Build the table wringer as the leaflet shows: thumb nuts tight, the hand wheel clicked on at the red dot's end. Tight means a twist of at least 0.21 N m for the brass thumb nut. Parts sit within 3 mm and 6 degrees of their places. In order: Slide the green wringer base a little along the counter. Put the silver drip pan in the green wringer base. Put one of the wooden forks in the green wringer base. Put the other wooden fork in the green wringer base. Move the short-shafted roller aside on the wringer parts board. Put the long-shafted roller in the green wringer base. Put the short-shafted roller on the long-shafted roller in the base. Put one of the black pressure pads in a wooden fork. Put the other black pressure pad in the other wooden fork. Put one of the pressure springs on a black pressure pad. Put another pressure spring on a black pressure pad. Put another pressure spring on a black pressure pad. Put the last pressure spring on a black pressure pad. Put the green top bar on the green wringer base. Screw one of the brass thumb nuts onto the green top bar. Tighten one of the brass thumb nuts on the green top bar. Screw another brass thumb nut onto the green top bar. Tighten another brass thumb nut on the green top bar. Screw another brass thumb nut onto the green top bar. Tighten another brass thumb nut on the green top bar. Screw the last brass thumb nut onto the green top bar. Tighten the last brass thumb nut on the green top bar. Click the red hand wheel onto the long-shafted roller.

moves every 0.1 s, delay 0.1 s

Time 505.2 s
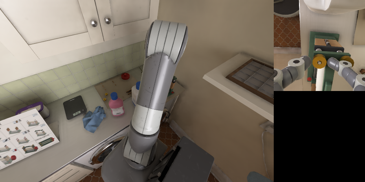C550 R546662402499600501446498584026t500474676i530625657m500524679r470623658e524535322 E451549

R500500500500505500500t500501500m500498500
R499500499501509500500t500504498i500498502m500493497r500501499
R499501499502517501500t500508497i500493506m500487495r500497502
R500500499503526501500t500511496m500483493r500493506
R500500499504535501500i500492506m500484494r500491507
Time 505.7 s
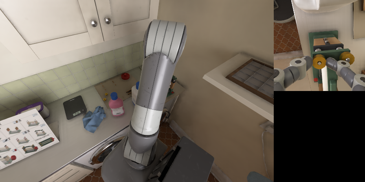C550 R546662402498600504471495596022t500476676i530620661m500522678r470617664e522534321 E451549

R499500499504541500500t500511496i500492506m500484494r500493505
R499500500503544500500t500510497i500492506r500495504
R499500500502545500500i500492505r500494504
R499499501501545500500i500492505r500494503
R499500501500545500500i500492505r500496502
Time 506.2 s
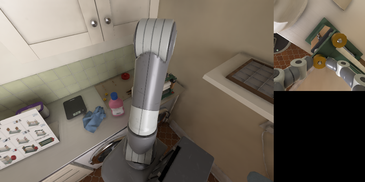C550 R545662402504600508552491585022t500477675i530608670m500521678r470607671e515533321 E451549

R499500501500546499500i500492505r500496502
R499499501500547499500i500493504r500494503e488504508
R500499502500548500500
R500499501500549501500r500494503
R501499501500552503500i500498501r500495502
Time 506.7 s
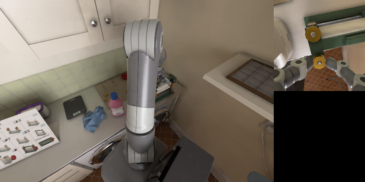C550 R544662402508600501599492510021t500477676i530599675m500521678r470599674e508535326 E451549

R501499501501555505500
R501499501501556504500
R502499502502556502500
R501499501501556501500t500510497i500499500m500486495r500499501
R501499500501552500500e490504506
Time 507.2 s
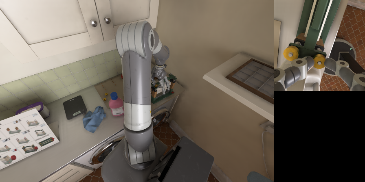C550 R544662403501600499556499417019t500478675i530597676m500519677r470596676e503538331 E451549

R501500501500543500500i500498500
R501500500500529500500i500498501r500499500
R501500500500514500500
hold
hold
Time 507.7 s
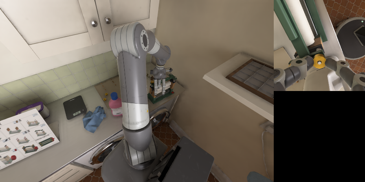C550 R545662404500600499512499401020t500477676i530595676m500521678r470594676e500540333 E451549

R501499500500497500500t500509497m500486495
R501497500500494500500t500504499m500494498
R501496500500486500500t500499500m500501500
R501495500500476500500t500498500m500502500
R501496500500462500500t500497500m500502500
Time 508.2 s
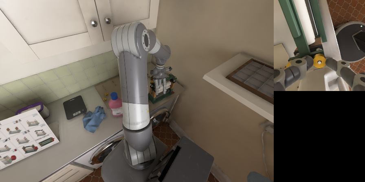C550 R545661404500600499533499406024t500476676i530595677m500523678r470594676e501539332 E451549

R500498499500450500500t500496500m500503500
R499499499500446500500t500496500i500512493m500503500r500513494
R499500500500447500500i500517491m500503500r500520489
R499500500500448500500i500523486r500523486
R500500499500447500500i500516489
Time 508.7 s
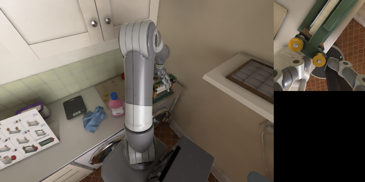C550 R544660403502600500597498477032t500471676i530612667m500527678r470613667e508536328 E451549

R500499499500448501500i500510492r500510491
R500500499500449501500i500505496r500506495
R500500500500450500500r500505496e515497493
R500500500500450500500i500505496
R501500499500450500500i500503497
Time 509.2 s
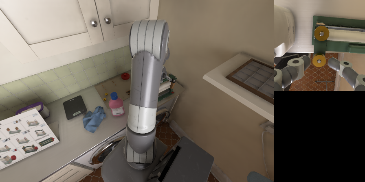C550 R545660402501600501572499569033t500471676i530623659m500527678r470624658e515534324 E451549

R500500499500450501500i500502498
R500500500500450501500i500503498
R501500500500450500500i500504496
R501500500500451500500i500502498
R500501500500458500500
